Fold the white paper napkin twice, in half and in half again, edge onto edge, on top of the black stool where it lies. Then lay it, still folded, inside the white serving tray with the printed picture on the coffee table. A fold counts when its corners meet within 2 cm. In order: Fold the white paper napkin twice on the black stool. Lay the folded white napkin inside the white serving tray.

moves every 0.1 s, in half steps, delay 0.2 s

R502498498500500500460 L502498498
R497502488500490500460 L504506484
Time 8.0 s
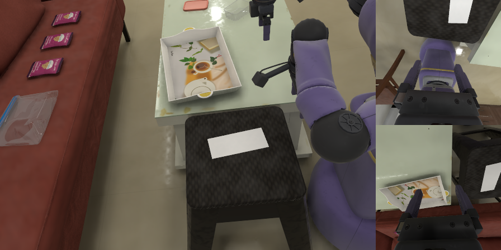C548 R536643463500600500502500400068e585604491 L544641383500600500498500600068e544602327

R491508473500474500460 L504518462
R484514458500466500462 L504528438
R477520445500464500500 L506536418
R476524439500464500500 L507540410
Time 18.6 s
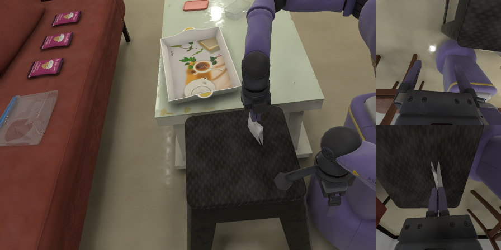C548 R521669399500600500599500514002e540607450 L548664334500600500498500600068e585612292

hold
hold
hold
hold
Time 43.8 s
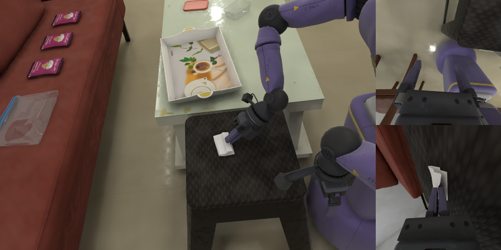C548 R500687396428569490568573509002e541623447 L548664334500600500498500600068e585611292

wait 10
R496498502
R490498501
R494498499
hold
hold
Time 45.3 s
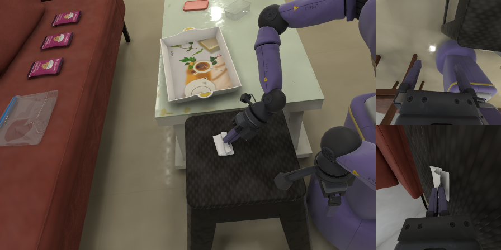C548 R498687396428569490568573509002e541623447 L547664334500600500498500600068e585611292

hold
hold
hold
hold
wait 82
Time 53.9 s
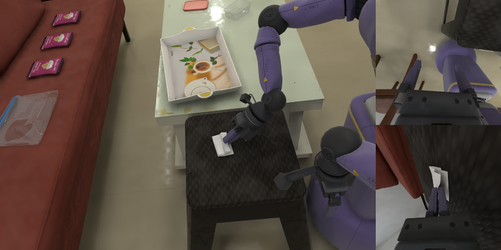C548 R498687396428569490568573509002e541623447 L548664334500600500498500600068e585611292

hold
hold
hold
hold
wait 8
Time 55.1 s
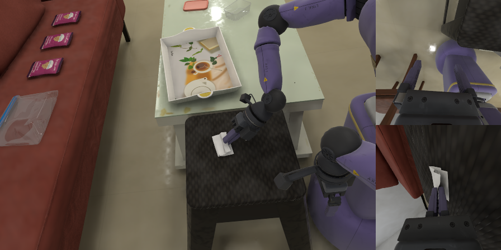C548 R498687396428569490568573509002e541623447 L548664334500600500498500600068e585611292

hold
R502498502500500502511
hold
R502498500500500500500
hold
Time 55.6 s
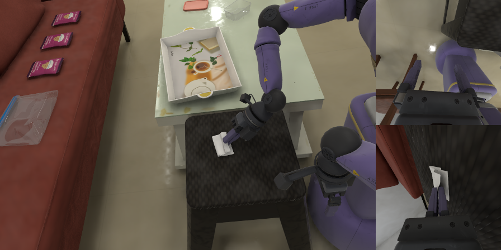C548 R498687396428568490568573509002e541623447 L548664334500600500498500600068e585611292

R504496502
R510492503
R518484504500500496500
R528478505501500486500
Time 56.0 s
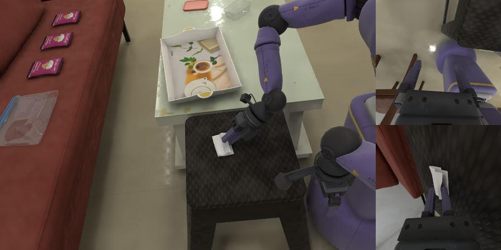C548 R499686396428568490568573510013e541623447 L547664334500600500498500600068e585611292

R524476504502500476509
R506474503505500468500
R488474501506500464500
R476480500504500462500
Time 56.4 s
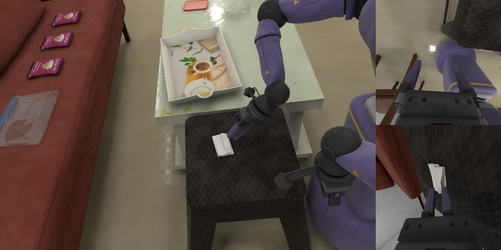C548 R503682397435575491575566510015e541619449 L548664334500600500498500600068e585611292

R472486499504500462500
R470490497504500464500
R472494497504502464500
R476500500506500462500
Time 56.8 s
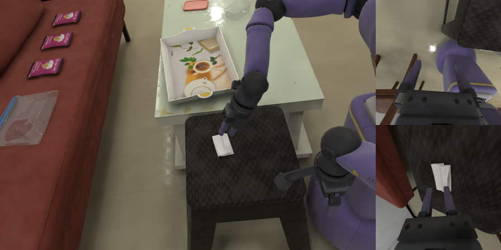C548 R498678396459591495590541513022e539611446 L547664334500600500498500600068e585611292

R482504500504500462500
R494508501504500464500
R504508502503500472500
R506504503501500486500
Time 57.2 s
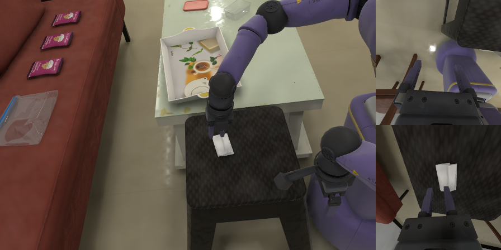C548 R492678395487599498598513513022e537614434 L547664334500600500498500600068e585611292

hold
hold
hold
hold
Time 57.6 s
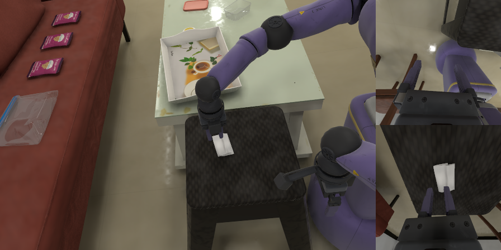C548 R492680395500600500599500514022e538618425 L547664334500600500498500600068e585611292

R508496503
R510496503500500500500
hold
R506498505
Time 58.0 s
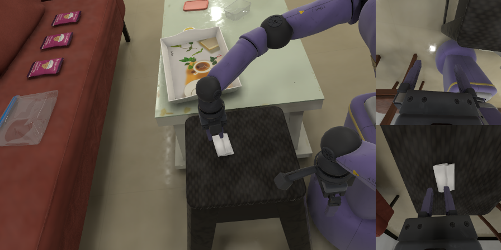C548 R492680395500600500599500514022e538618425 L547664334500600500498500600068e585611292

hold
hold
R506502501e503514492 L502502502
R508512501e502546496 L502512502e494528501
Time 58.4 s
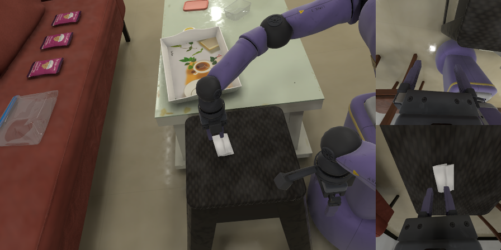C548 R492680396500600500599500514022e538618426 L547664334500600500498500600068e585611292

R506522503e504572500 L502520500e496550502
R504522504e506572497 L502520500e498552502
Re507550489 Le498538502
R506496503
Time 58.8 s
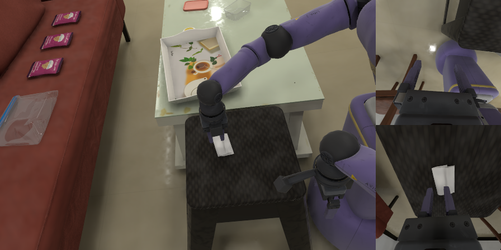C548 R492684395500600500599500514022e539626427 L548668334500600500498500600068e585617292

hold
hold
hold
R500512500500498500500
R498522498500496502500
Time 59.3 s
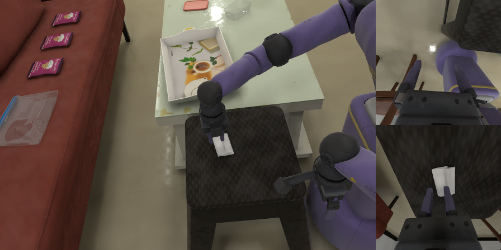C548 R492684396500600500599500514022e540633426 L548669334500600500498500600068e585621292

R500524500
R504522502
R506514503
R506506503
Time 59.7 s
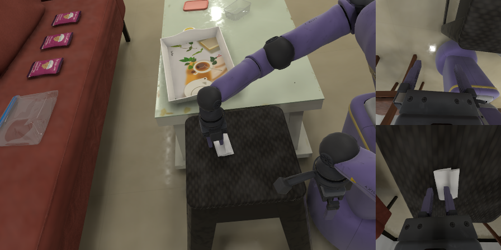C548 R491687395500600500599500516022e540633423 L547669334500600500498500600068e585621292

R506504503
hold
hold
hold
